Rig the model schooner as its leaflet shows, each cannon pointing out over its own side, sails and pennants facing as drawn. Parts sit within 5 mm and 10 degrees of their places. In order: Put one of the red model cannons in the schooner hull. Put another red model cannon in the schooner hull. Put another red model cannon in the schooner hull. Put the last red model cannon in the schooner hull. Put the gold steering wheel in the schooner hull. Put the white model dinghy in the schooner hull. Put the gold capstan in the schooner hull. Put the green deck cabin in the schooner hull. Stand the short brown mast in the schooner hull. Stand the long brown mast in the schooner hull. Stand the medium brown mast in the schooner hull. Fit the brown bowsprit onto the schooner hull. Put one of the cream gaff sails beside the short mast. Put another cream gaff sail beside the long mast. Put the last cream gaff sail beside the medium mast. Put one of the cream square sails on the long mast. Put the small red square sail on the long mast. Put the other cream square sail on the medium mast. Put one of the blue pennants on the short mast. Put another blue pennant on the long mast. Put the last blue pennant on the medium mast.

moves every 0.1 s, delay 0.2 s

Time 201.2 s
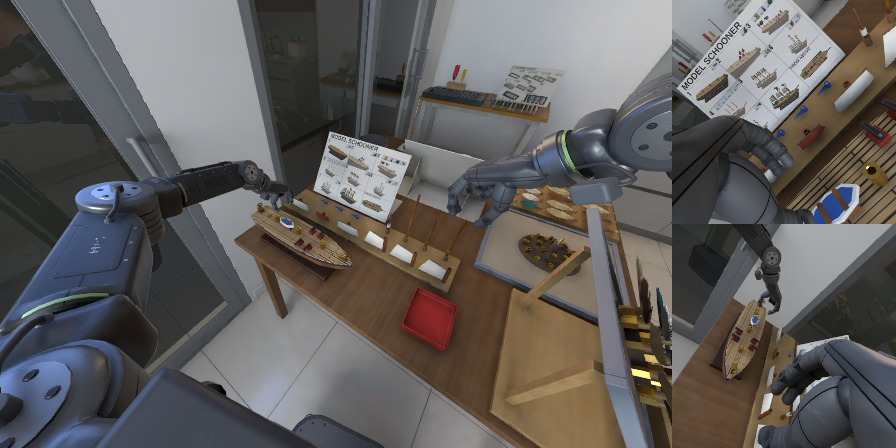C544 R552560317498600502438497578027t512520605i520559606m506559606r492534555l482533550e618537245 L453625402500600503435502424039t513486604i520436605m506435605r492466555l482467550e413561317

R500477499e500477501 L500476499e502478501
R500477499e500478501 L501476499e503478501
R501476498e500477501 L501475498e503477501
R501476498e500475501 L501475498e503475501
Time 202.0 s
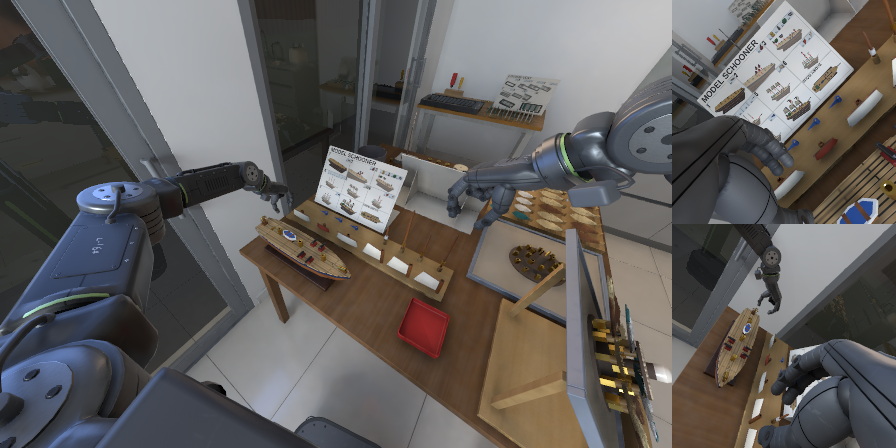C544 R553561317498600502438497578027t512520605i520559606m506559606r492534555l482533550e618538245 L453626402500600503435502424039t513486604i520436605m506435605r492466555l482467550e413562317

hold
R505488495501503500500 L501498488500499500500
R510476490502505500500 L501499474500498500500
R517460484503509500500 L501500457501497500500
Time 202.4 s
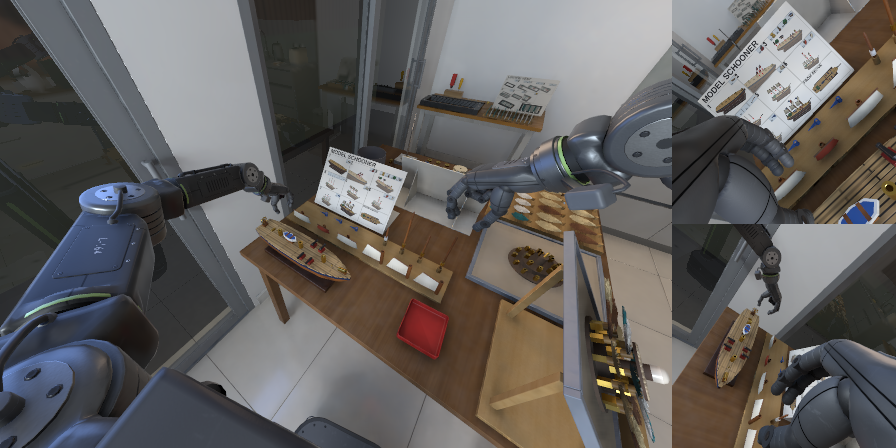C544 R553562317498600502438497578027t512520605i520559606m506559606r492534555l482533550e618538245 L453627402500600503435502424039t513486604i520436605m506435605r492466555l482467550e413562317

R521450480503511501500e504481477 L503501444500496499500
R524442479504512501500e502474473 L506502437500495499500
R525440479504512501500e499469470 L508503435499495499500
R524439479504512500500e496466469 L509504434499495499500
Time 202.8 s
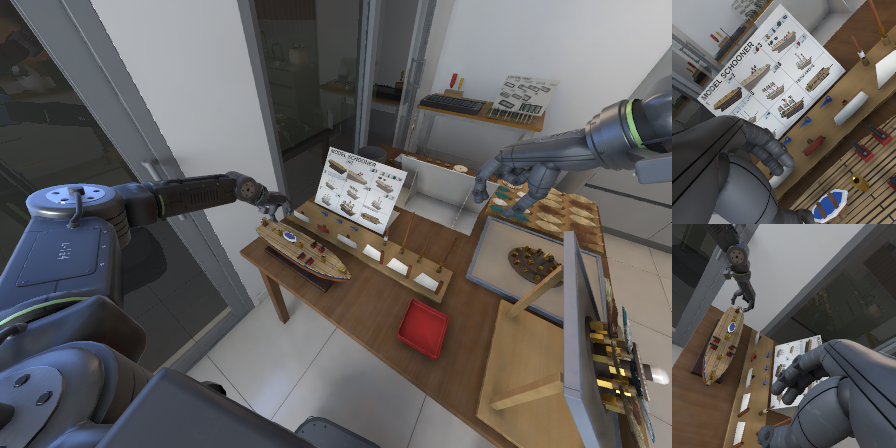C544 R558548312497600506446494584027t512520605i520559606m506559606r492534555l482533550e619534239 L453628388499600504438503422039t513486604i520436605m506435605r492466555l482467550e403558311

R523438479504512500500e492463469 L510505434499494498500
R523436479504513500500e489462468 L513507434499494498500
R523435478504514500500e485462468 L516509434499494499500
R523436478505515501500e484466471 L518513435500493499500
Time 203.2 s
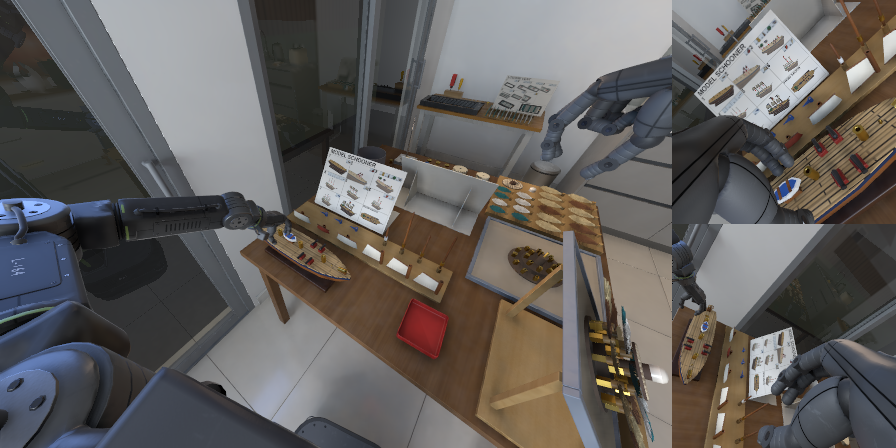C544 R565530307498599510457490590027t512520605i520559606m506559606r492534555l482533550e618523229 L456629369500600504442503418039t513486604i520436605m506435605r492466555l482467550e392557301

R524438480505515501500e482469474 L517516438500492499500
R524447482505516500500e485476479 L513522441501492498500
R522457485505516500500e487481482 L507528442501492498500
R519473489505515500500e492489485 L498531443502492498500
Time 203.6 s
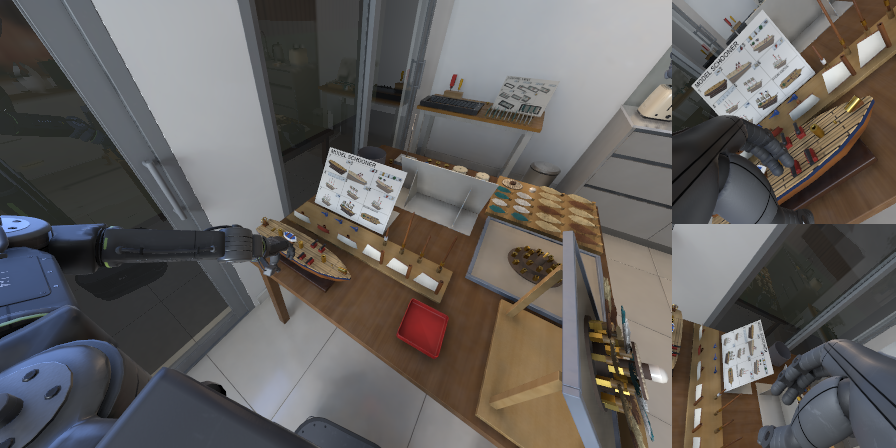C544 R574509300499599516473484595027t512520605i520559606m506559606r492534555l482533550e614511219 L461633348501600504449504414039t513486604i520436605m506435605r492466555l482467550e388559295

R517486492505514500500 L490532445502492498500
R515502494504513500500 L485531447502493499500
R514515496504513500500 L483529451502494499500
R515532499504513500500 L485523459501495499500
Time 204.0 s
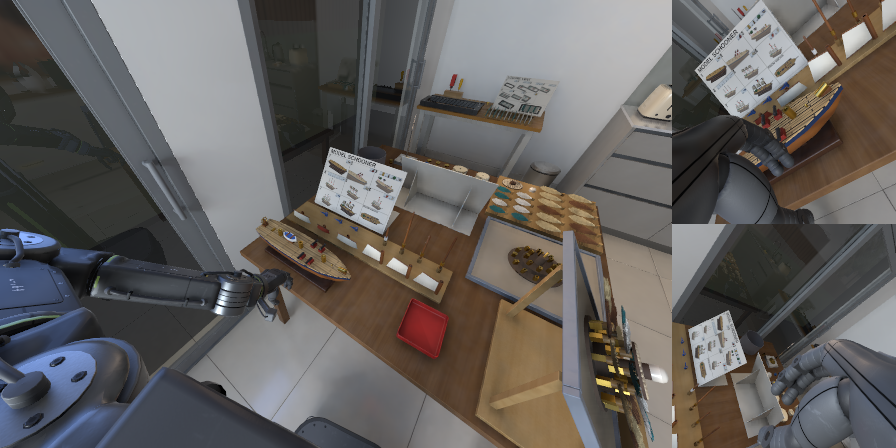C544 R581497297502598521490479597027t512520605i520559606m506559606r492534555l482533550e610506213 L461644329502600506458507409039t513486604i520436605m506435605r492466555l482467550e387562292

R515546502504513500500 L488516469501496499500
R515556503504512500500 L493509481
R514562504503510501500
R513565503503509501500
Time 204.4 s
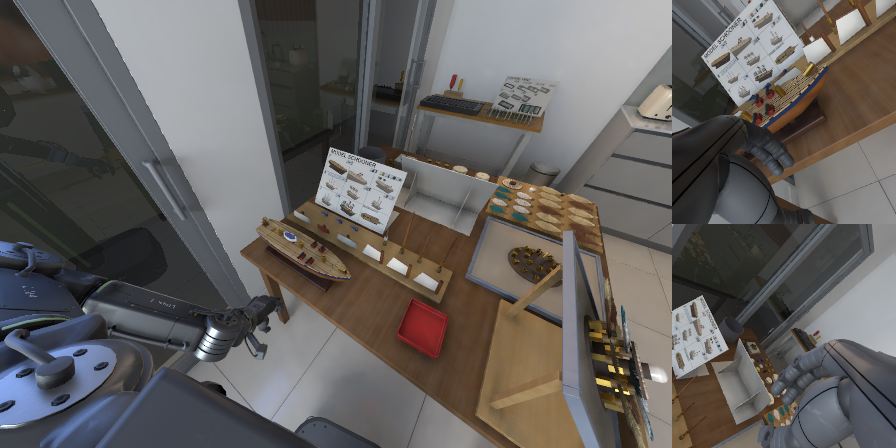C544 R587509297506596526508474596027t512520605i520559606m506559606r492534555l482533550e614512209 L456652314503600509465509407039t513486604i520436605m506435605r492466555l482467550e386566290

R511567503503508500500
R510569503502507500500e512533491
R509570503502506500500e510532491
R510570503502506501500
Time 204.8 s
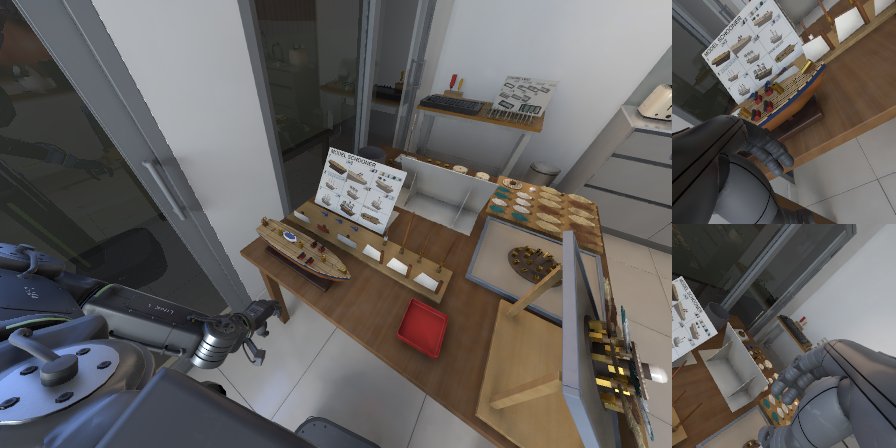C544 R591531299508595529518470594027t512520605i520559606m506559606r492534555l482533550e620524205 L455653312503600509465509407039t513486604i520436605m506435605r492466555l482467550e385566289

R511569503502506501500
R512569503501505500500
R512568503501505500500
R511567502502505500500
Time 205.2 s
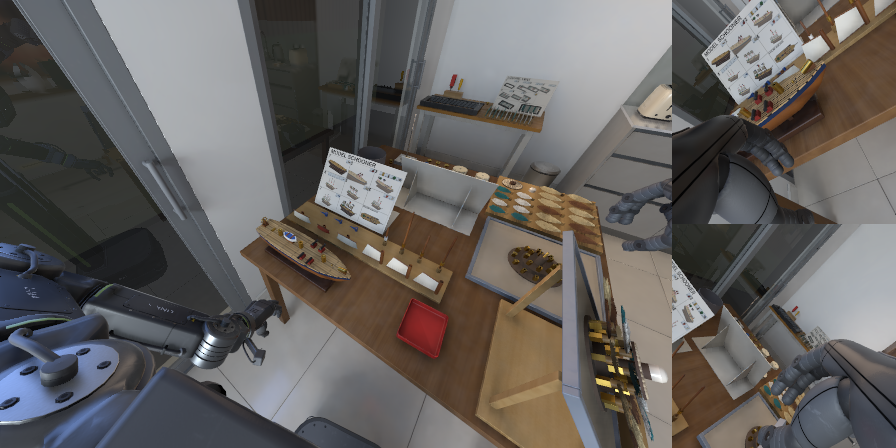C544 R595555301510595531525468591027t512520605i520559606m506559606r492534555l482533550e624536202 L455653312503600509465509407039t513486604i520436605m506435605r492466555l482467550e385566289

R510563502502505500500
R508552502502504500500
R507539501501503500500
R504523500e501509502
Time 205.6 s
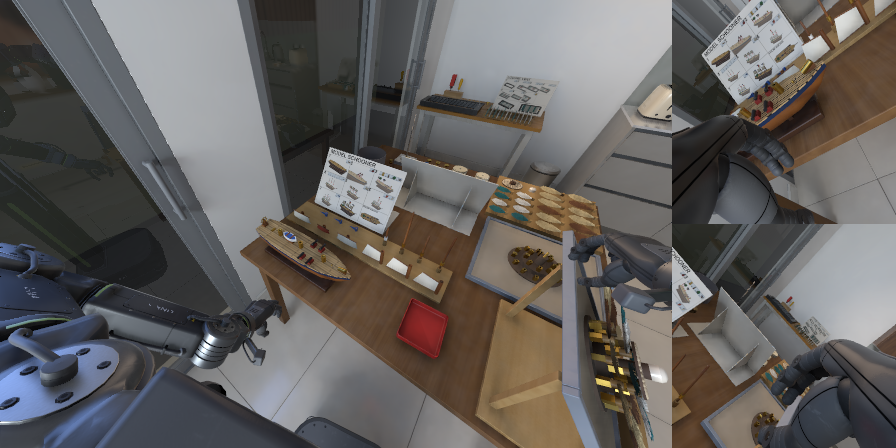C544 R599578302512594532531466589027t512520605i520559606m506559606r492534555l482533550e625545201 L455653312503600509465509407039t513486604i520436605m506435605r492466555l482467550e385566289

R502510499
R500502499500501500500
R500499499
hold
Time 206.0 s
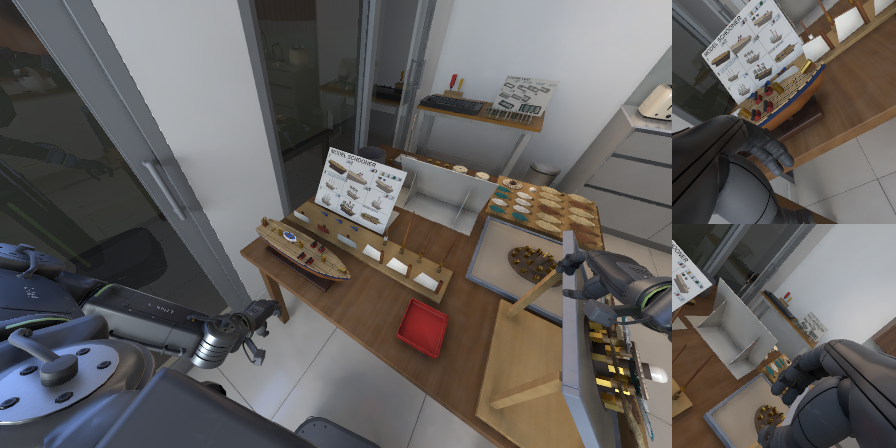C544 R601586302512594532532466588027t512520605i520559606m506559606r492534555l482533550e625548201 L455653312503600509465509407039t513486604i520436605m506435605r492466555l482467550e385566289

hold
hold
hold
L499501499
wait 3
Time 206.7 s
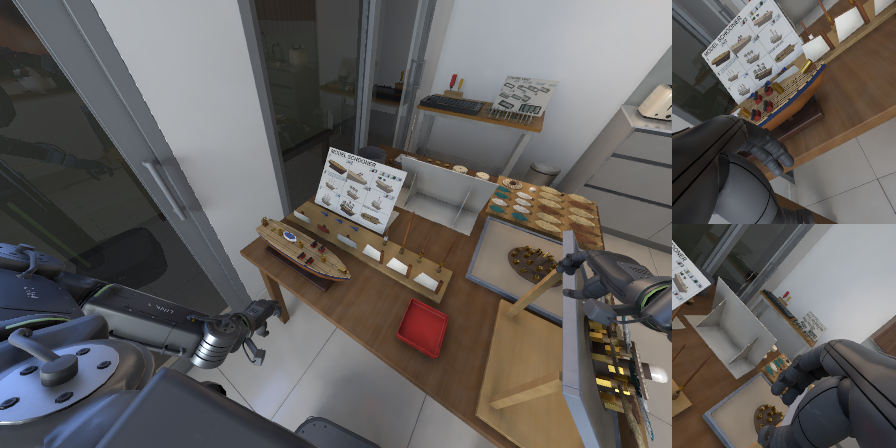C544 R601586302512594532533466588027t512520605i520559606m506559606r492534555l482533550e625548202 L455653312503600509465509407039t513486604i520436605m506435605r492466555l482467550e385566289

hold
B498496499
B496490497
B493482495
B490475492
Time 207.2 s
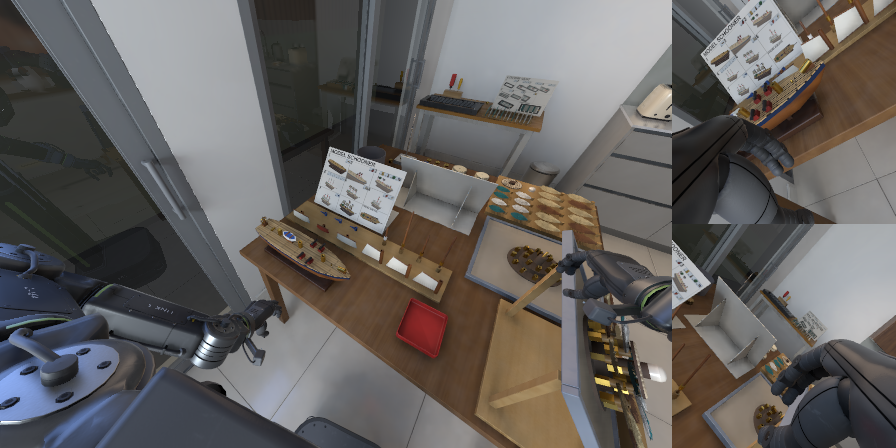C544 R601586302512594532533466588027t512520605i520559606m506559606r492534555l482533550e626548201 L455654312503600508465509407039t513486604i520436605m506435605r492466555l482467550e386566289

B486468490
B484462488
B482456487
B479451485
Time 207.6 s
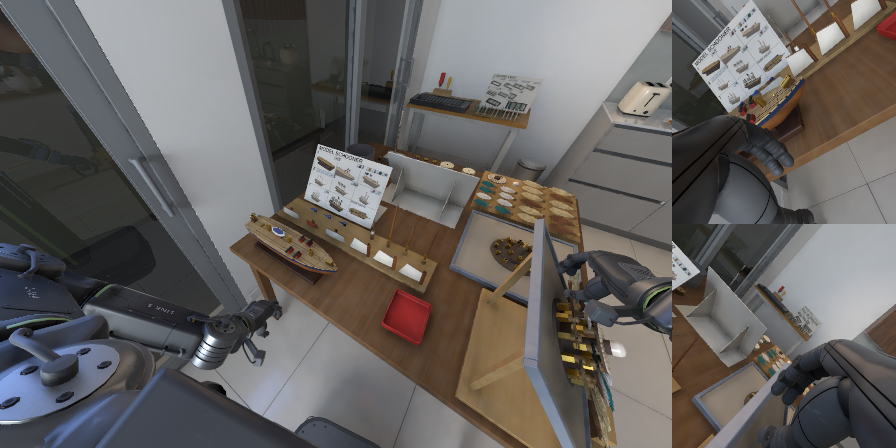C544 R601586302512594532533466588027t512520605i520559606m506559606r492534555l482533550e624549203 L456653312503600508465509407039t513486604i520436605m506435605r492466555l482467550e384566290

B477447483
B475443482
B474440481
B473438480
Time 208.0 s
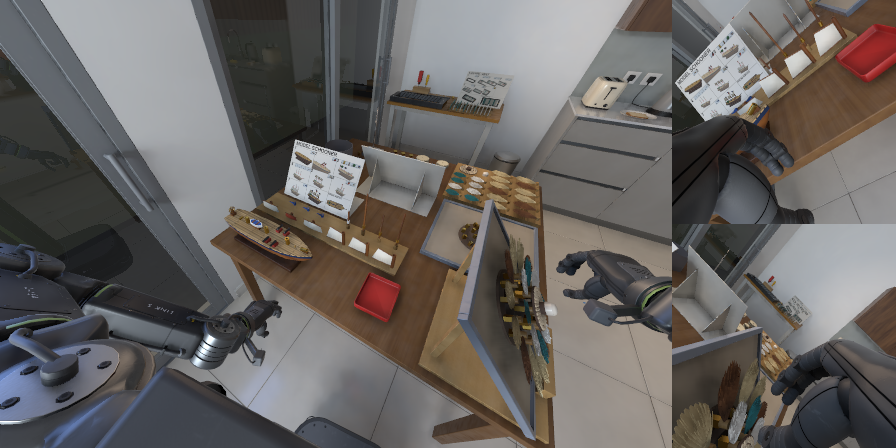C544 R601586302512594532533466588027t512520605i520559606m506559606r492534555l482533550e623548204 L455654312503600508465509407039t513486604i520436605m506435605r492466555l482467550e383566290

B473436480
B472435480
B472436480
B472437480
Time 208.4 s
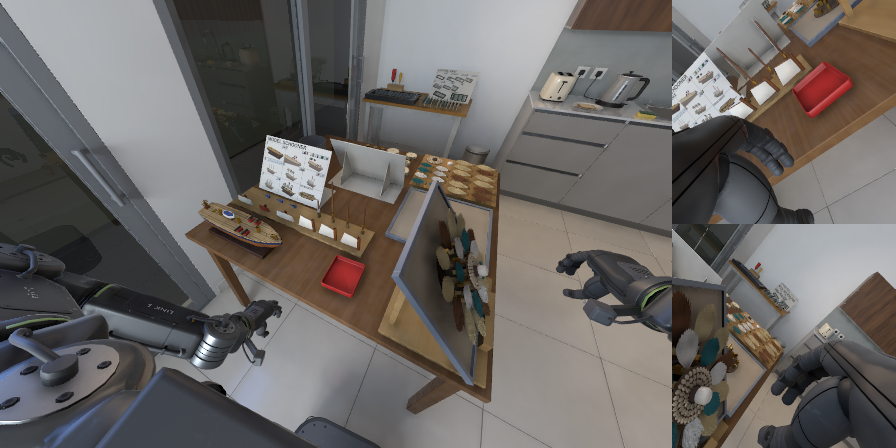C544 R601586302512594532533466588027t512520605i520559606m506559606r492534555l482533550e623548205 L455653312503600509465509407039t513486604i520436605m506435605r492466555l482467550e382566291

B473438481
B475441481
B477445482
B478449484
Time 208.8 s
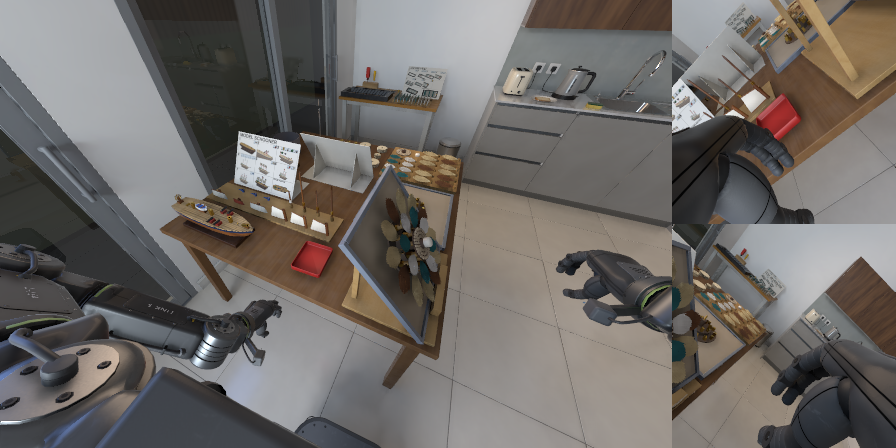C544 R601586302512594532533466588027t512520605i520559606m506559606r492534555l482533550e623548205 L455653312503600509465509407039t513486604i520436605m506435605r492466555l482467550e382566291

B480454486
B483459488
B486465489
B488472491
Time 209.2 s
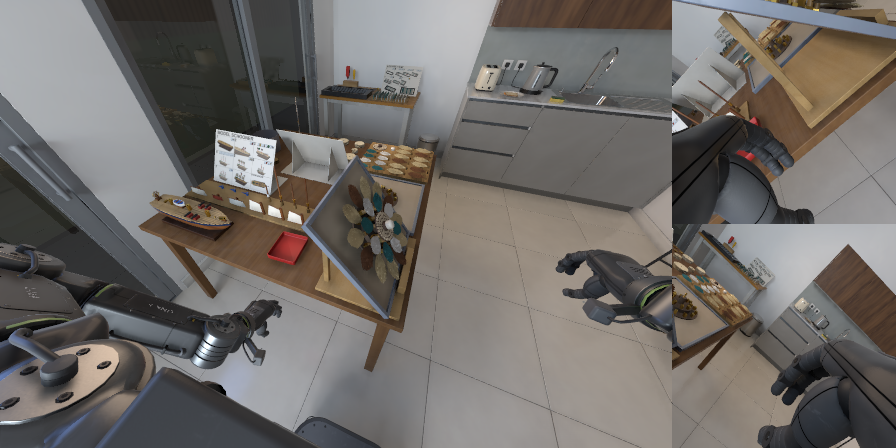C544 R601586303512594532533466588027t512520605i520559606m506559606r492534555l482533550e625548202 L455653312503600509465509407039t513486604i520436605m506435605r492466555l482467550e385566290

B491479493
B494486496
B497493498
B499497501
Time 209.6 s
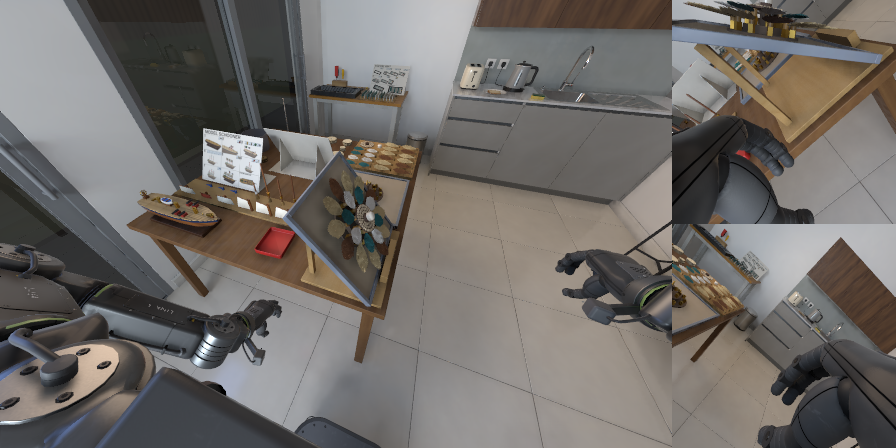C544 R601586303512594532533466588027t512520605i520559606m506559606r492534555l482533550e624548203 L455653313503600509465509407039t513486604i520436605m506435605r492466555l482467550e384566290

B500495506
B501489513
B501483519
B500478524
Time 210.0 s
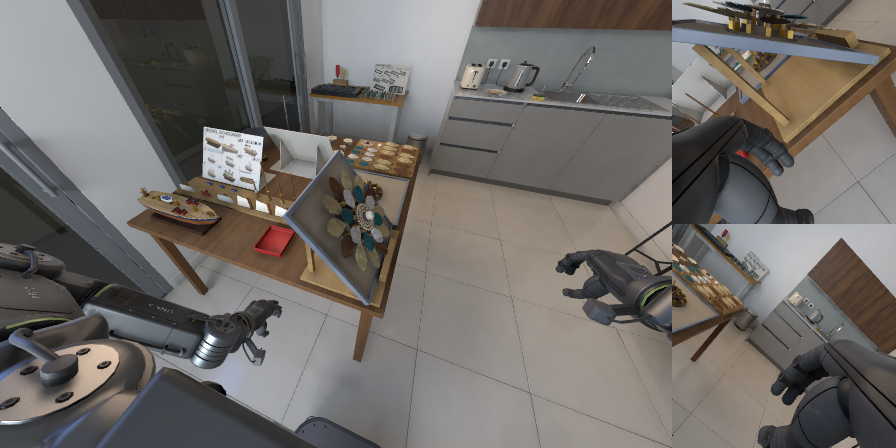C544 R601586302513594532533466588027t512520605i520559606m506559606r492534555l482533550e626548201 L456654312503600508465509407039t513486604i520436605m506435605r492466555l482467550e386566290

B500474529
B501469535
B501464540
B501459545
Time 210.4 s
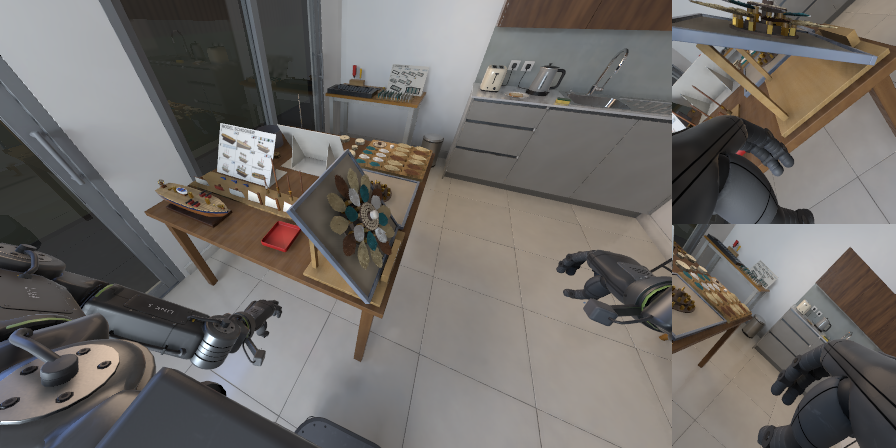C544 R601586302512594532533466588027t512520605i520559606m506559606r492534555l482533550e624549200 L455653312503600509465509407039t513486604i520436605m506435605r492466555l482467550e385566292

B502455550
B502451554
B502448558
B503445562
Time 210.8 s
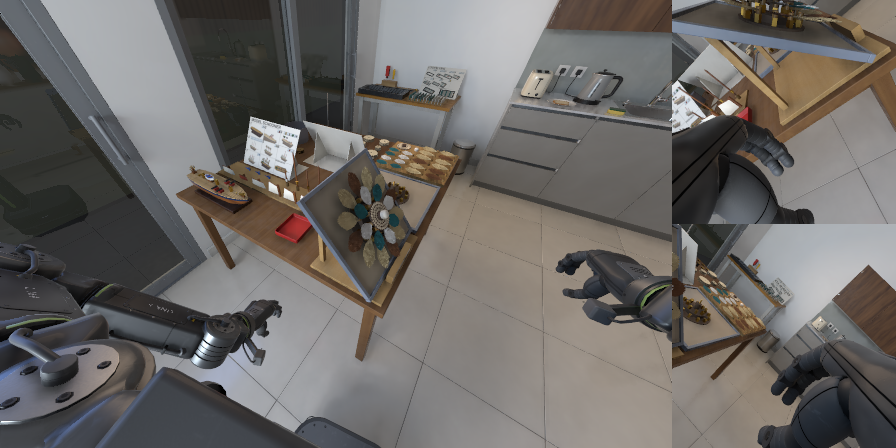C544 R601586303512594532533466588027t512520605i520559606m506559606r492534555l482533550e623548200 L455654312503600509465509407039t513486604i520436605m506435605r492466555l482467550e385566293

B503441565
B503438568
B504436571
B504435573
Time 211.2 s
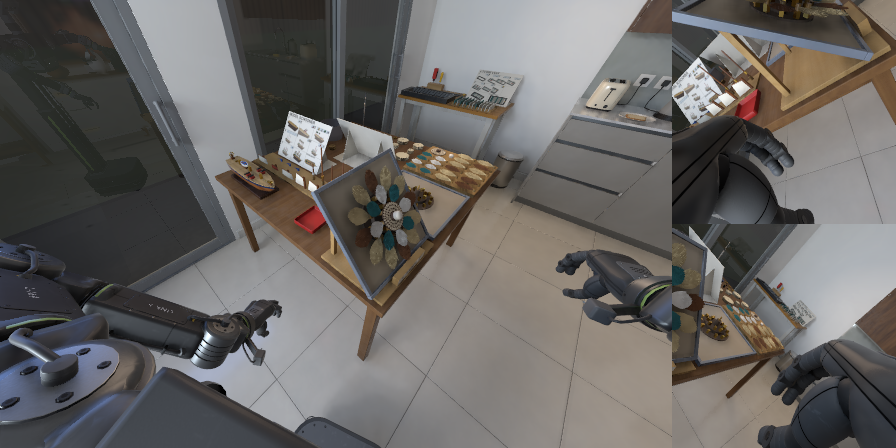C544 R601586303512594532533466588027t512520605i520559606m506559606r492534555l482533550e626548202 L455654312503600509465509407039t513486604i520436605m506435605r492466555l482467550e386566289

B504433575
B504432576
B505431576
B505431577
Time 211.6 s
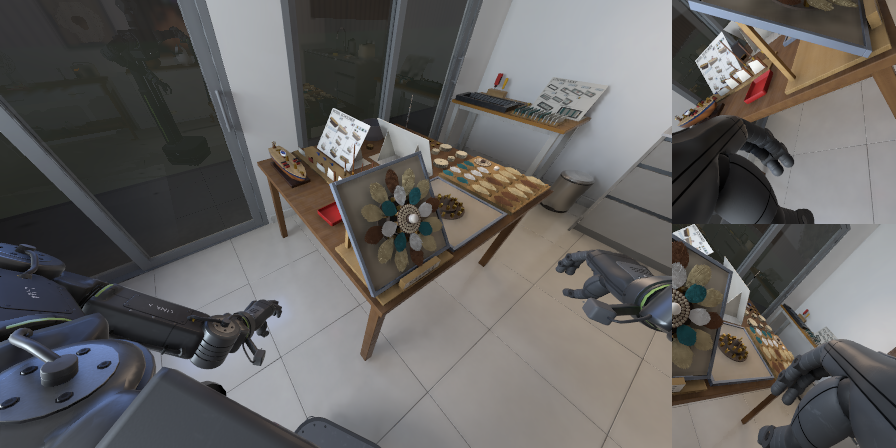C544 R601586303512594532533466588027t512520605i520559606m506559606r492534555l482533550e622548200 L455653312503600509465509407039t513486604i520436605m506435605r492466555l482467550e384566294

B504431577
B504432576
B504432575
B504434574
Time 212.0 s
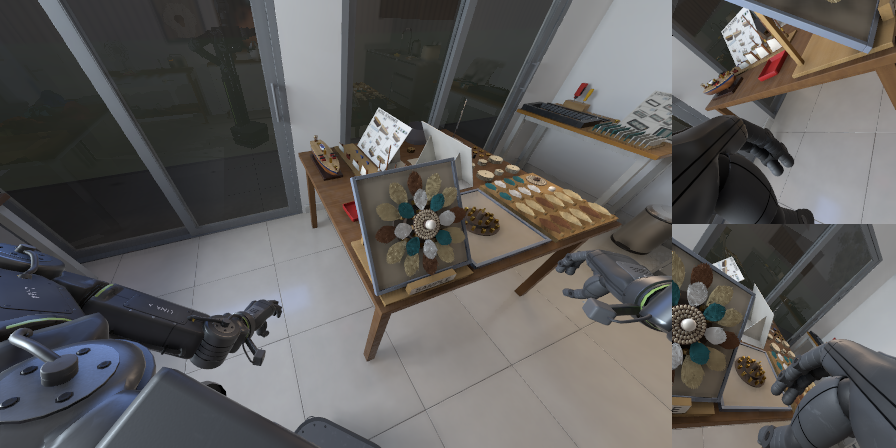C544 R601586303512594532533466588027t512520605i520559606m506559606r492534555l482533550e621548200 L455653312503600509465509407039t513486604i520436605m506435605r492466555l482467550e384566294

B504436572
B504437569
B503440567
B503443564
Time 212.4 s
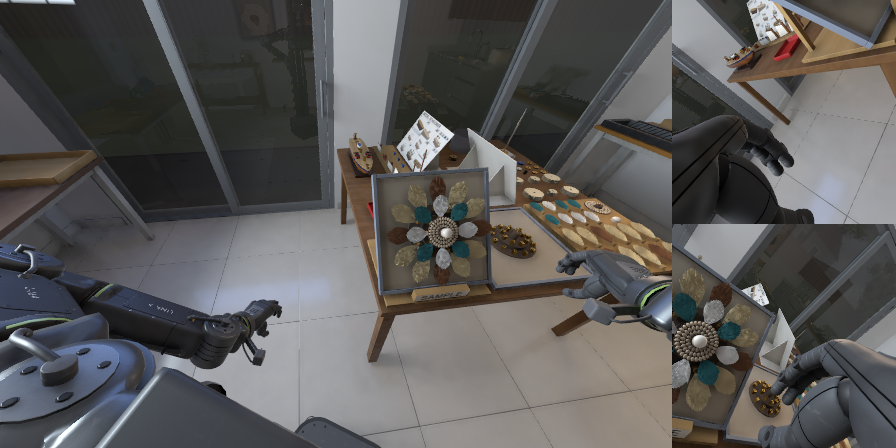C544 R601586303512594532533466588027t512520605i520559606m506559606r492534555l482533550e622548200 L455653313503600509465509407039t513486604i520436605m506435605r492466555l482467550e384566294

B503446560
B502449556
B502453552
B502458547
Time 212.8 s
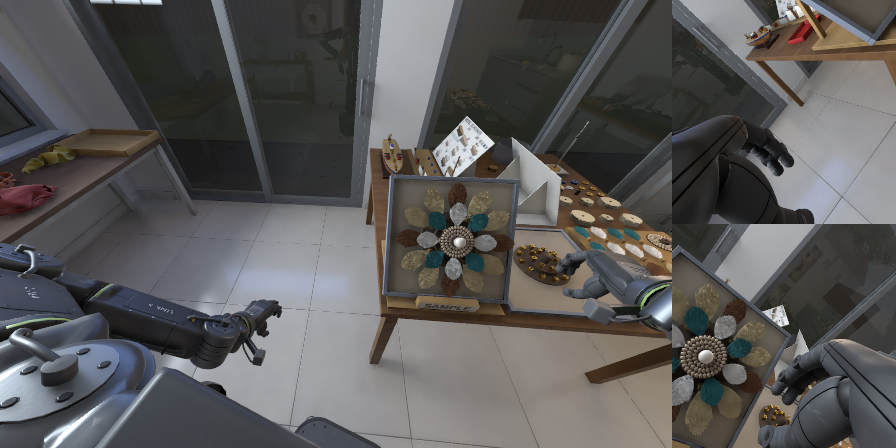C544 R601586303512594532533466588027t512520605i520559606m506559606r492534555l482533550e622548200 L455653312503600509465509407039t513486604i520436605m506435605r492466555l482467550e384566293

B501462542
B501466538
B501471533
B500476527
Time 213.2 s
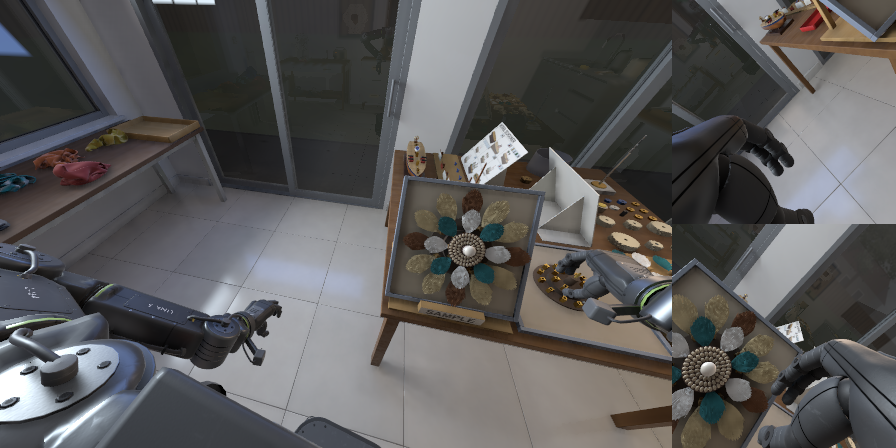C544 R601586303512594532533466588027t512520605i520559606m506559606r492534555l482533550e623548201 L455653312503600509465509407039t513486604i520436605m506435605r492466555l482467550e384566292

B500481521
B500486515
B500492509
B500497504
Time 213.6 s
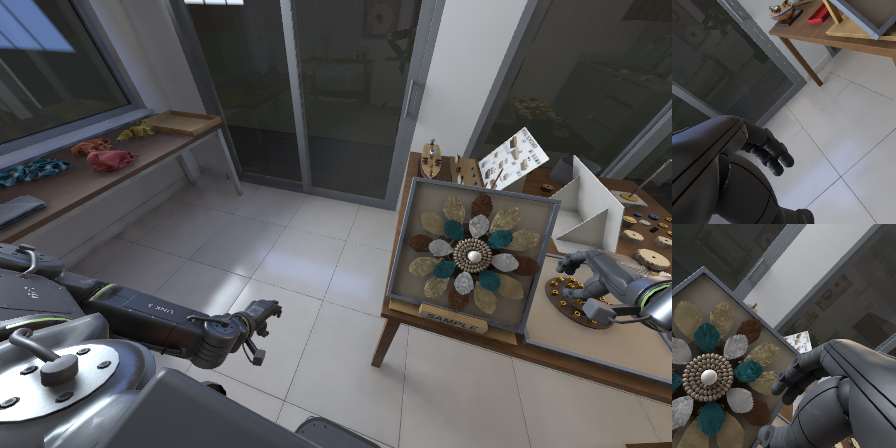C544 R601586303512594532533466588027t512520605i520559606m506559606r492534555l482533550e624548201 L455653312503600509465509407039t513486604i520436605m506435605r492466555l482467550e384566290

B500498500
L498500500 B500495499
B500492500
B500489500
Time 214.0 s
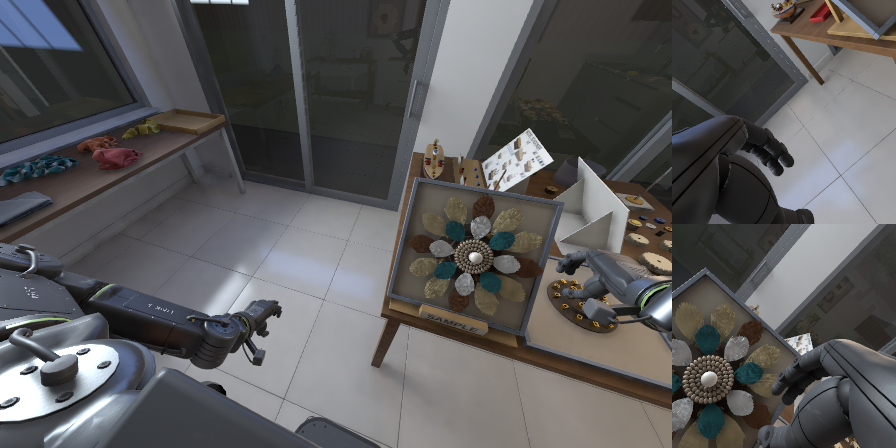C544 R601586302512594532533466588027t512520605i520559606m506559606r492534555l482533550e626548202 L455654312503600509465509407039t513486604i520436605m506435605r492466555l482467550e386566289

B500485500
B500481500
B501478500
B501476500
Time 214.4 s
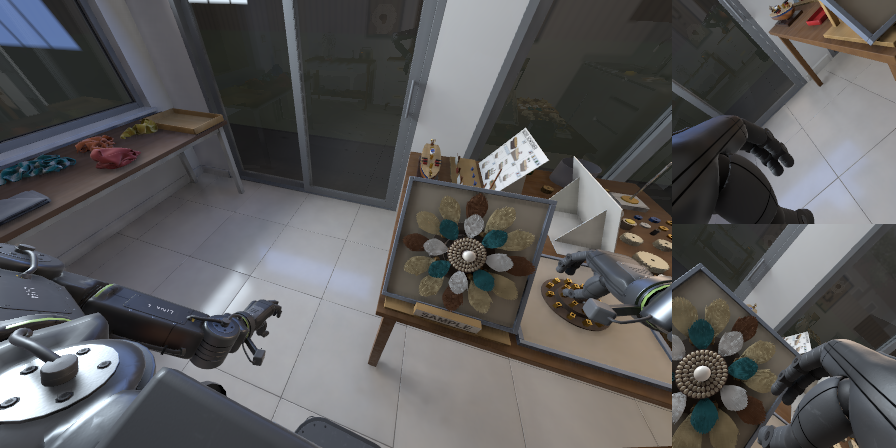C544 R601586302512594532533466588027t512520605i520559606m506559606r492534555l482533550e625548202 L455653312503600509465509407039t513486604i520436605m506435605r492466555l482467550e385566290

B500472500
B500469500
B501466500
B501463500
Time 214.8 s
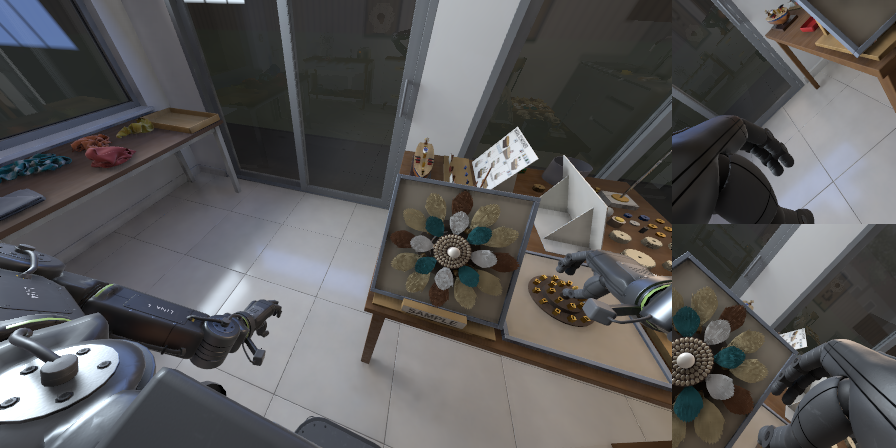C544 R601586302512594532533466588027t512520605i520559606m506559606r492534555l482533550e626548201 L455654312503600508465509407039t513486604i520436605m506435605r492466555l482467550e386566289

B500460500
B500457499
B501455499
B501452500
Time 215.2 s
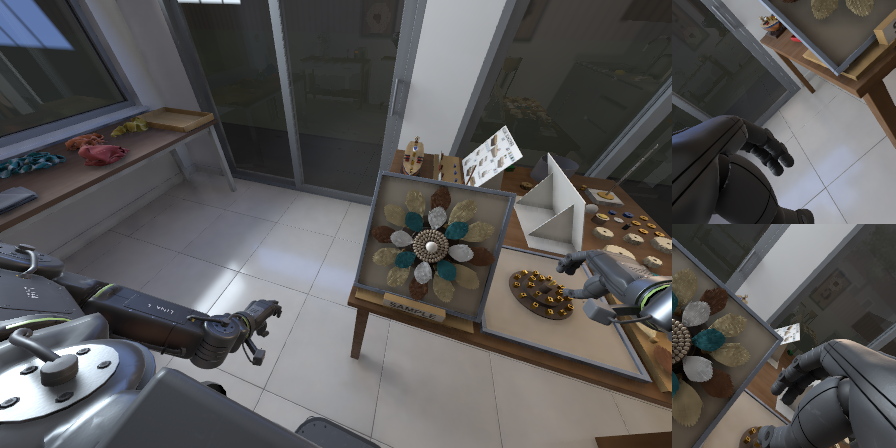C544 R601586302512594532533466588027t512520605i520559606m506559606r492534555l482533550e623548202 L455654312503600508465509407039t513486604i520436605m506435605r492466555l482467550e383566290

B501449500
B501447500
B501445500
B501443500
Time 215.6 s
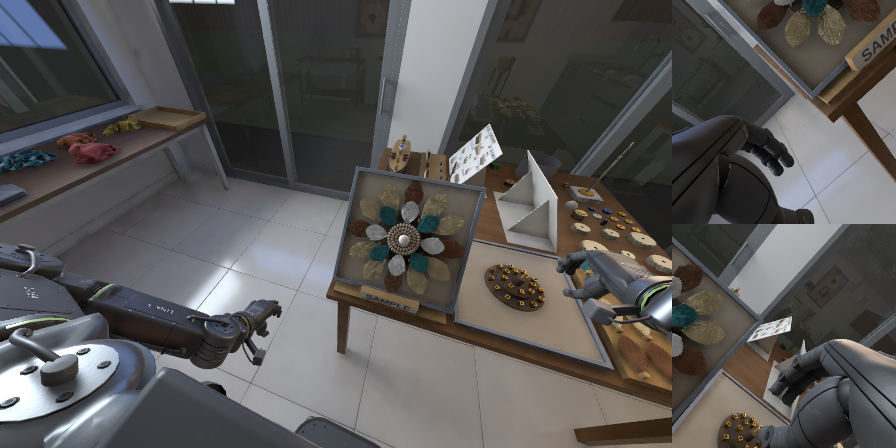C544 R601586302512594532533466588027t512520605i520559606m506559606r492534555l482533550e623548202 L455654312503600509465509407039t513486604i520436605m506435605r492466555l482467550e383566290

B501441500
B500439500
B500437499
B501436499
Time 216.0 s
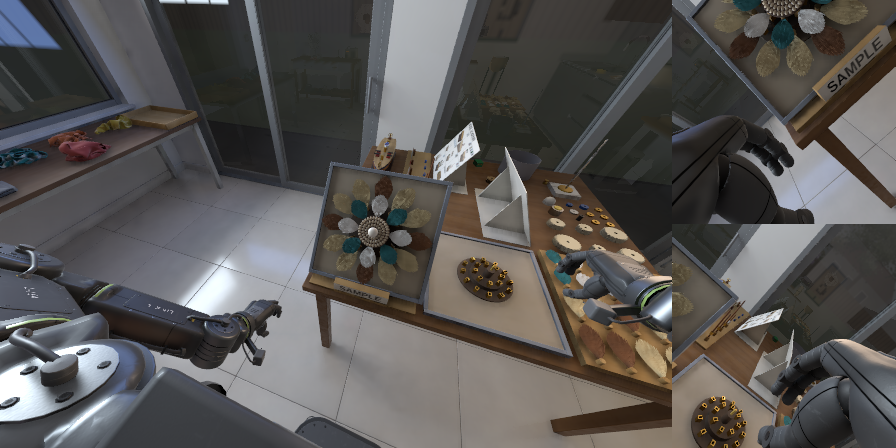C544 R601586302512594532533466588027t512520605i520559606m506559606r492534555l482533550e623548203 L455653312503600509465509407039t513486604i520436605m506435605r492466555l482467550e382566290

B501434500
B501433500
B501432500
B501431500
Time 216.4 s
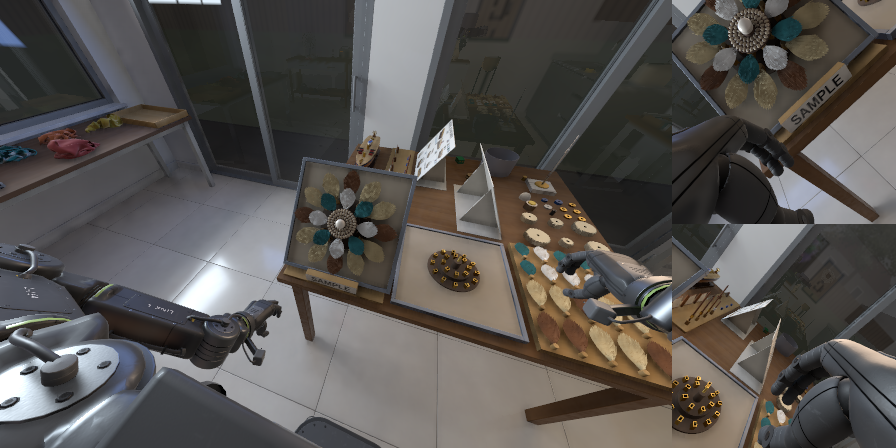C544 R601586302512594532533466588027t512520605i520559606m506559606r492534555l482533550e622548203 L455653312503600509465509407039t513486604i520436605m506435605r492466555l482467550e382566290

B501430500
B501429499
B501429499
B501428500
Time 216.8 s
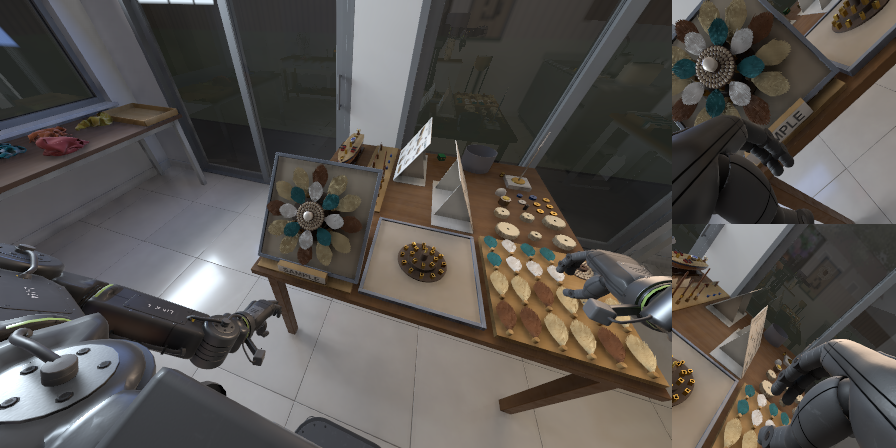C544 R601586302512594532533466588027t512520605i520559606m506559606r492534555l482533550e622548203 L455653312503600509465509407039t513486604i520436605m506435605r492466555l482467550e382566291

B501428500
B501428500
B501429500
B501429500
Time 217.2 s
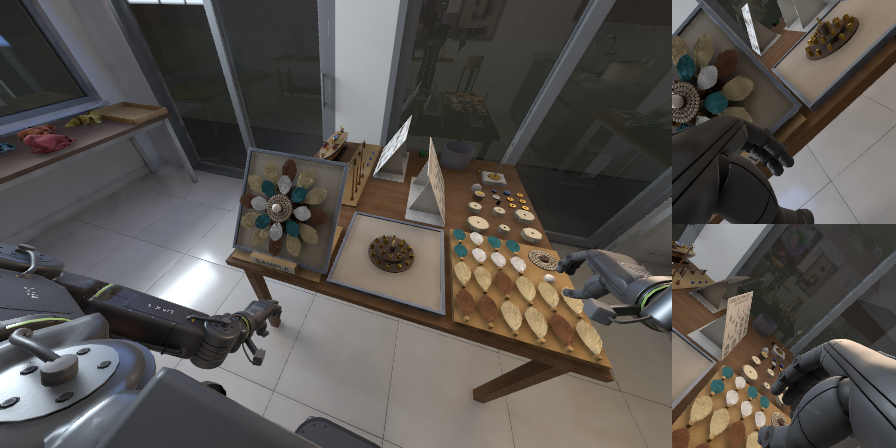C544 R601586302512594532533466588027t512520605i520559606m506559606r492534555l482533550e622548203 L455653312503600509465509407039t513486604i520436605m506435605r492466555l482467550e382566291

B501429499
B501430499
B501431500
B501431500
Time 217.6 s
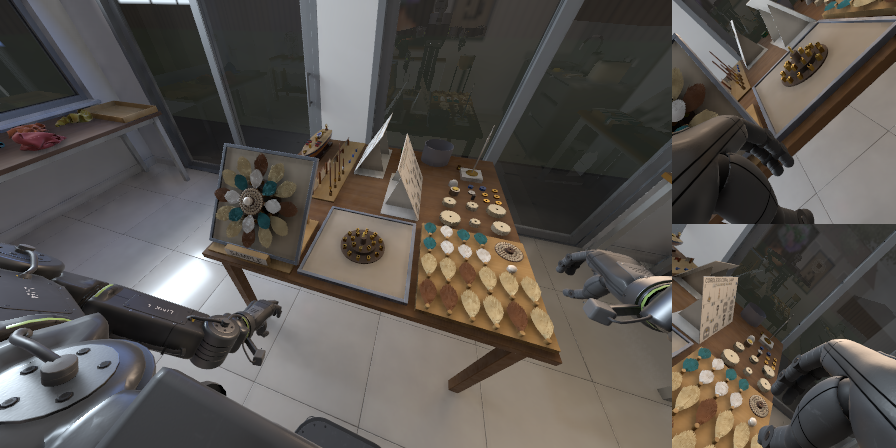C544 R601586302512594532533466588027t512520605i520559606m506559606r492534555l482533550e622548203 L455653312503600509465509407039t513486604i520436605m506435605r492466555l482467550e382566290

B501432500
B501434500
B501436500
B501437499
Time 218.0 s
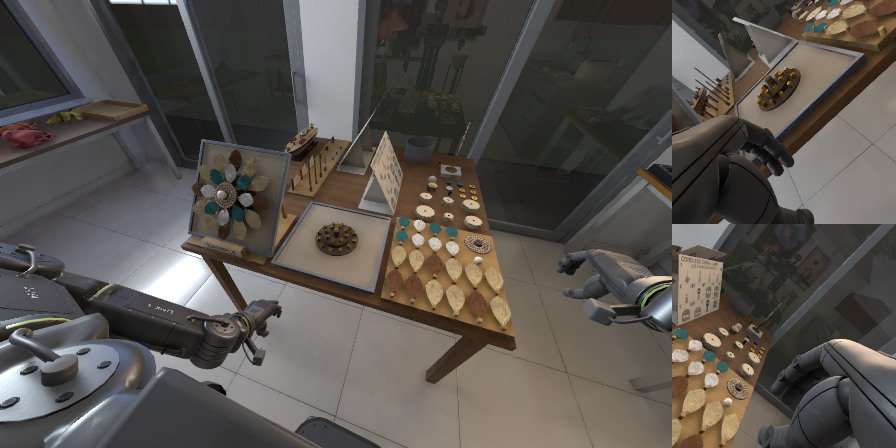C544 R601586302512594532533466588027t512520605i520559606m506559606r492534555l482533550e622548203 L455653312503600509465509407039t513486604i520436605m506435605r492466555l482467550e382566291

B501438499
B501440500
B501442500
B501444500
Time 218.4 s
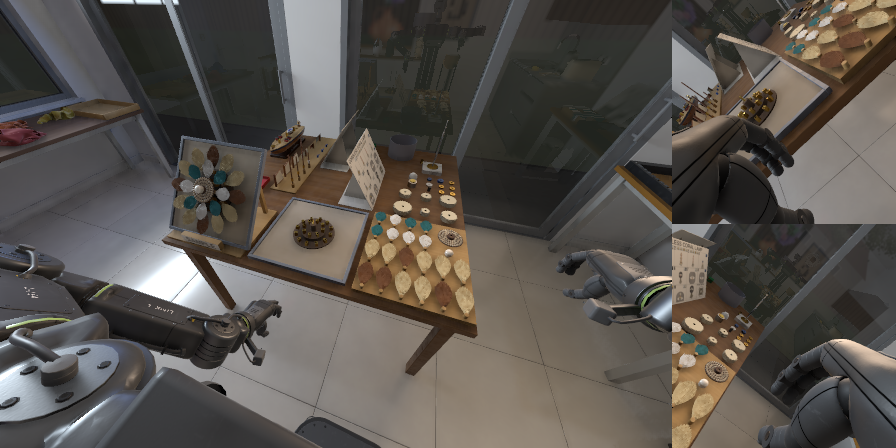C544 R601586302512594532533466588027t512520605i520559606m506559606r492534555l482533550e625548202 L455653312503600509465509407039t513486604i520436605m506435605r492466555l482467550e385566289

B501447500
B501449500
B501451499
B500454500
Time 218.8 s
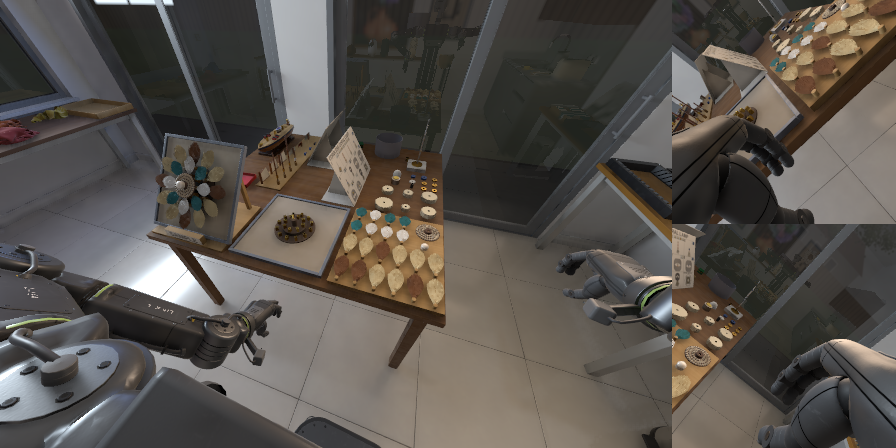C544 R601586302512594532533466588027t512520605i520559606m506559606r492534555l482533550e625548202 L455653312503600509465509407039t513486604i520436605m506435605r492466555l482467550e385566289

B500457500
B501459500
B501462500
B500465500
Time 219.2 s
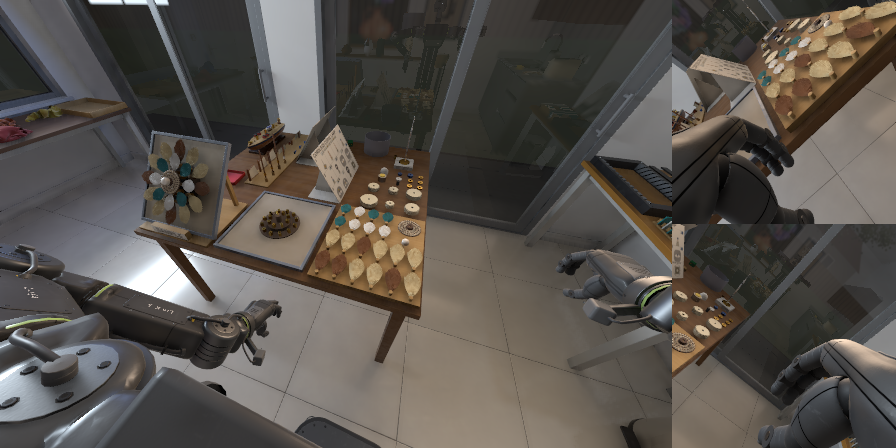C544 R601586302512594532533466588027t512520605i520559606m506559606r492534555l482533550e625548202 L455653312503600509465509407039t513486604i520436605m506435605r492466555l482467550e385566289

B500468500
B501471500
B501475500
B500478499
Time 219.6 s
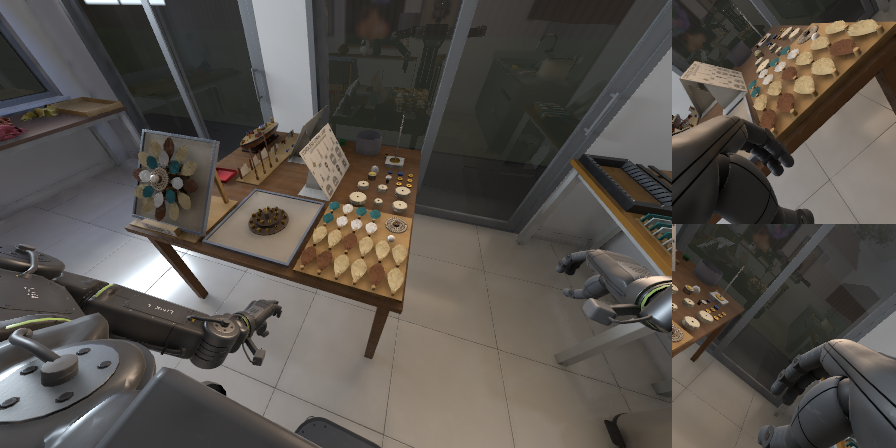C544 R601586302512594532533466588027t512520605i520559606m506559606r492534555l482533550e624548202 L455653312503600509465509407039t513486604i520436605m506435605r492466555l482467550e383566290

B500481499
B500484500
B500487500
B500491500
